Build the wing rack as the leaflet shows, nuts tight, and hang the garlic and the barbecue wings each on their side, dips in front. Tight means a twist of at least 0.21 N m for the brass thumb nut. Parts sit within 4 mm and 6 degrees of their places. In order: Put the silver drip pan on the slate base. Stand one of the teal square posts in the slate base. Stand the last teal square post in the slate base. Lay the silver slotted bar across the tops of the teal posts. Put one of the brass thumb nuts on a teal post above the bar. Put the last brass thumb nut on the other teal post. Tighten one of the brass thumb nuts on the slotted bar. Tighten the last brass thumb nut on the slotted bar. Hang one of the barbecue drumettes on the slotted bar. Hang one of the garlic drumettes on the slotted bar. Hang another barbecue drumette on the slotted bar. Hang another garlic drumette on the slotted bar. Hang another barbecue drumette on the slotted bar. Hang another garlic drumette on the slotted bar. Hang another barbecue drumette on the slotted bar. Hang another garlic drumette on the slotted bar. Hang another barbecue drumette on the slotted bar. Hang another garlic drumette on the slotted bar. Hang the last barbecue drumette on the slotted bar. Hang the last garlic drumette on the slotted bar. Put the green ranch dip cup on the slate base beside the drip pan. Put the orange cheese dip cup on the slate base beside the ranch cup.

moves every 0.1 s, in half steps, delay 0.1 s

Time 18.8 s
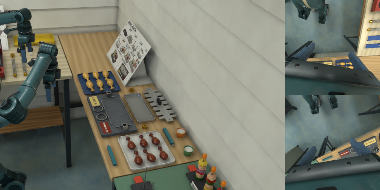C534 R418739588501600500496500600110e397718524 L375731653500600500495500600110e311706681

hold
R500498500 L500498500
R500490500e500490500 L500490500e500490500
R500480500e500480500 L500480500e500480500
R500470500e501470498 L500470500e500470500
R500462500e500462500 L500464500e500462500
R500454500e499456502 L500454500e501456498
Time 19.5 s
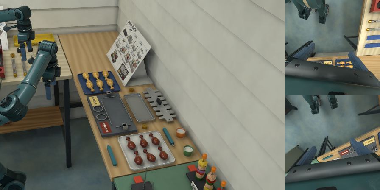C534 R418735588501600500496500600110e397714524 L375727653500600500495500600110e311702681

R500446500e496452505 L500446500e501452496
R500450500e497454503 L500450500e501454498
R500454500e498456499 L500454500e500456500
R500458500e500458500 L500458500e500458500
R500460500e501458498 L500460500e500458500
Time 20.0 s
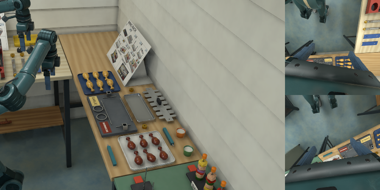C534 R418722588501600500496500600110e396702525 L375715653500600500495500600110e312690680

R500460500e501458498 L500460500e500458500
R500458500e500458500 L500458500e500458500
R500458500e500458500 L500458500e500458500
R500458500e500458500 L500458500e500458500
R500458500e500458500 L500458500e500458500
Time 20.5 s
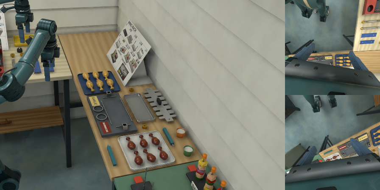C534 R418711588501600500496500600110e396691525 L375703653500600500495500600110e311679680

R500460500e500460500 L500460500e500460500
R500462500e500462500 L500462500e500460500
R500460500e500460500 L500460500e500460500
R500460500e500460500 L500460500e499460502
R500460500e500458500 L500460500e500460500
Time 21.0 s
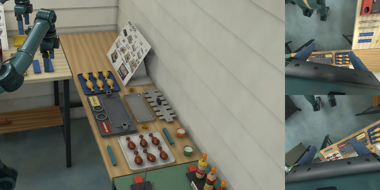C534 R418700588501600500496500600110e396680525 L375693653500600500495500600110e311668680

R500460500e500460500 L500460500e500460500
R500460500e500460500 L500460500e500460500
R500460500e500460500 L500460500e500460500
R500460500e500460500 L500460500e500460500
R500462500e502460501 L500462500e500460500
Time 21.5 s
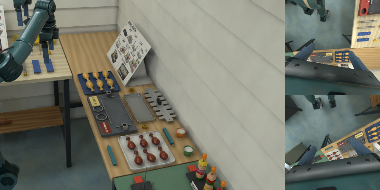C534 R418690588501600500496500600110e396670525 L375682653500600500495500600110e311657680

R500460500e500460500 L500460500e500458500
R500462500e503460499 L500462500e499460502
R500468500e504462495 L500468500e499462504
R500478500e504472495 L500478500e498472506
R502488501e503484499 L500488500e499484502
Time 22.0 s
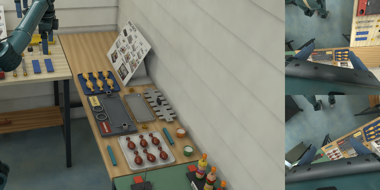C534 R418680588501600500495500600110e396659524 L375672653500600500495500600110e311647680

Le500496500
R500498500
hold
L500498500
hold
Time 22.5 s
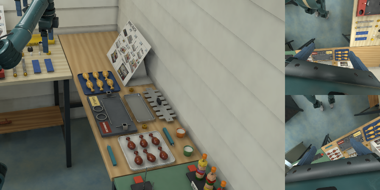C534 R418678588501600500496500600110e397657524 L375671653500600500495500600110e311645681

hold
R500500500 L499502504498498499500
L497504509496496499500
L494508517494492498500
L494514523492490497500
L493520527491488497500e481530519
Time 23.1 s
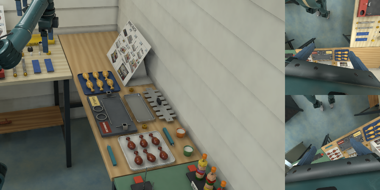C534 R418678588501600500496500600110e397657524 L374671655500600498492502600110e310647683

L493524532489486496500e478536520
L493530532487484495500e481546525
L493538532484484497500e485556531
L497544528484484499500
L503550522481486500500
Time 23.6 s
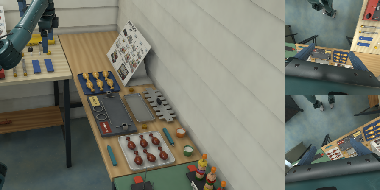C534 R418678588501600500496500600110e397657524 L372678662505599488480513597110e305659689

L507556515481488500500e504572533
L513558506481492500500e512576532
L519558494482496502500e526574530
L527558484484498503500e538570526
L531556472488502504500e547564522
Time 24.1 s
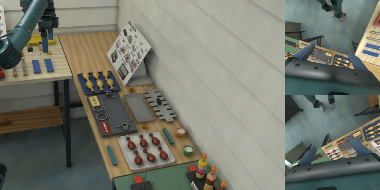C534 R418678588501600500496500600110e397657524 L375693666507595470470531590110e307678698

L534552461492506506500e559560520
L536546451494508504500e568550517
L536540445499510504500e573542510
L533532441503512503500e577530503
Re500500500 L529530438505514504500e578516499
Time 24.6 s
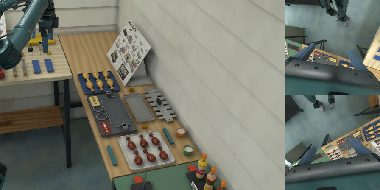C534 R418678588501600500496500600110e397657524 L384707655501593463474536589110e323692702

L527524439510514501500e577504492
Re500502500 L525518439515516499500e577488490
L519516443517514499500e570480486
L516512453518512498500e560476485
L512510460520510496500e552468484
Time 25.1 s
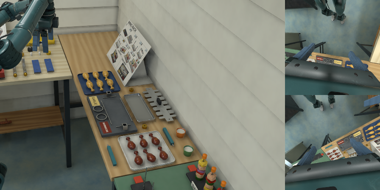C534 R418678588501600500496500600110e397657524 L390713639496596473485526595110e343693700

L510508465520508496500e546464482
L507506473518506496500e538464481
L505506479518506496500e534468482
L505504485516504495500e527472484
L504504489514502496500e519476487
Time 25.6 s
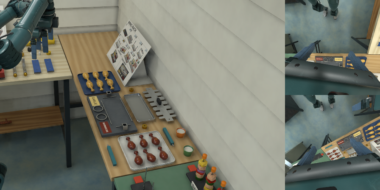C534 R418678588501600500496500600110e397657524 L393715631498600491493509599110e355684696

L503502492510502497500e512478489
L501500496507502498500e509486492
L501500498
hold
L500500500500500500500
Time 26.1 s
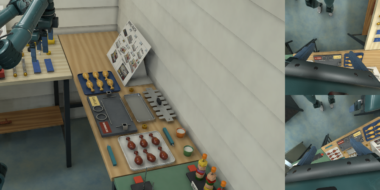C534 R418678588501600500496500600110e397657524 L393715629500600500495500600110e359679693

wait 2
B501500500
B505501502
B514504506
B524507511
B534510515
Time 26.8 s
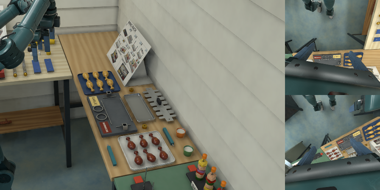C534 R420678589501600500495500600110e399657525 L395715630500600500494500600110e360679694

B542512519
B550514522
B556515525
B561517527
B564519529
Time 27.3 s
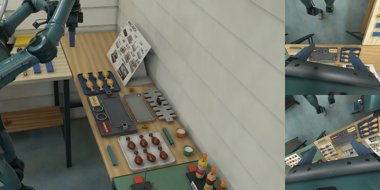C534 R441678605501600500488500599110e425657539 L413715644500600500487500599110e374679705

B566520530
B567520531
B567519530
B566518529
B562518528
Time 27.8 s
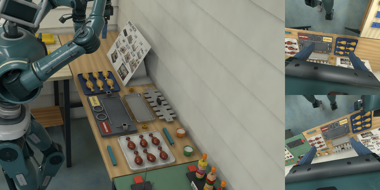C534 R473678634501600500476500597110e462657564 L441715669500600500475500597110e392679723

B557517526
B551515523
B544512520
B536510517
B528507512
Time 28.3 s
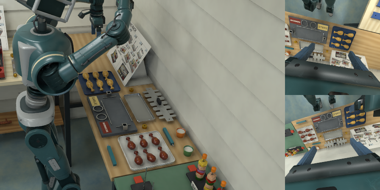C534 R494678657501600500467500595110e490657588 L459716689500600500467500594110e406679740

B518505508
B508502504
hold
hold
hold
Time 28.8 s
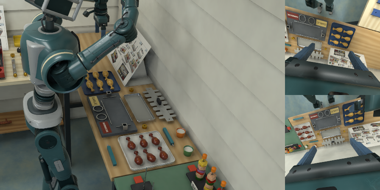C534 R498678662501600500465500594110e498657595 L462715694500600500465500594110e410679744

hold
R516528484504510501460e520504467 L520532490496518499460
R531556466508522503460e536504432 L537566477494538498460
R543574453509530505460e542512415 L554594466493554496460
R546578450508532507460e543526417 L563606462492564493500
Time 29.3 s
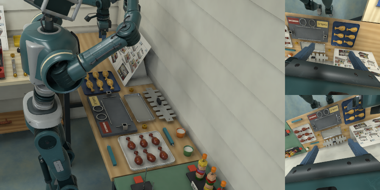C534 R502686658500600504475496597092e501658588 L467724691500600497482503598110e413682744

R550588447508534507460 L565612463491568490500
R553596444510538508460 L566614461491568489460
R557600439512540508464 L569614460492566487460
R557600437511540510500 L569614460492566487460
R557600439509540510500 L566614461493566485460e555550474
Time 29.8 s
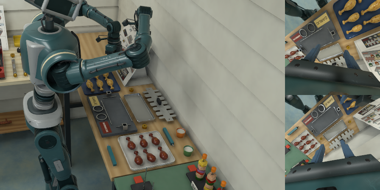C534 R517710643496599514509486599047e512670564 L484754680504599488542510590072e428694742

R557600439509540511500 L566614461493566483460
R557600439509538511500 L566614461494566481460
R557598439511538512500 L566610461496566482466
R557600439508538513500 L558598467496558482500
R557600439507538515500 L547580474497546484500
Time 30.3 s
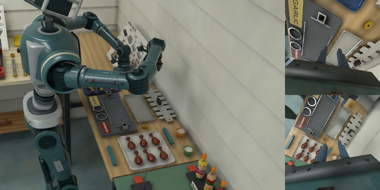C534 R532737627492596525545481587034e514687543 L501784670507597478587505550027e443709733

R557600439507538515500 L528546486497526490500
R557598439507538515500
R557598439509538516500 L504498501501500498500
R556598441509538518500
R557598439506538519500 L500500500
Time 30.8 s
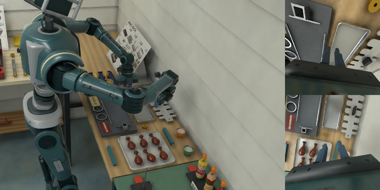C534 R547763611488593536575484565034e510701531 L506792668509597476594500535015e447715728

R557598439506536519500
R553590444507534517500
R546582450505530516500
R542572457504526514500
R536562462502522511500
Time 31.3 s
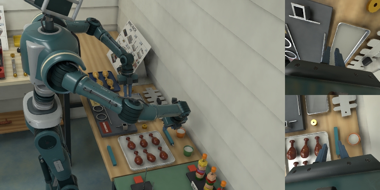C534 R561787596485588545592496538034e509714532 L506792667509597476594500535015e447715728

R522538478502514507500
R509512492
R502500501 L500500500
hold
hold
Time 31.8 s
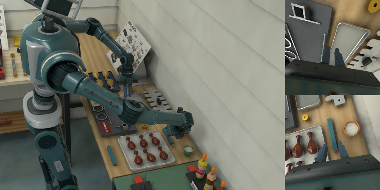C534 R565794592485587548595500530034e509720537 L506792668509597476594500535015e447715728

R500500500 L506512481e515502486
L513524462500502500500e526510473
L517530449e534518461
L517534449
L514538458
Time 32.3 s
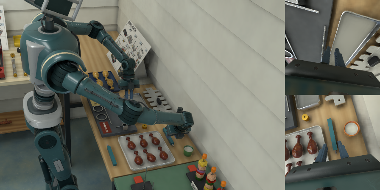C534 R565794592485587547595500530034e509720537 L509797660509597476594500534015e452717723

L510538470498500499485
L505526485
L502512494
hold
hold
